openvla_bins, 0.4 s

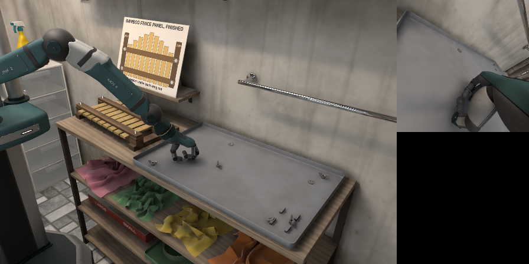R -50 112 1200, 0 89 46, 100 -4 8, 9, tips 18 29 107, 18 62 108, 6 44 72. Base. Camera 650, 0 -89 -46

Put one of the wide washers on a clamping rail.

128 112 120 128 128 128 0 128 130 127 128 126 127 128 128 125 128 128 128
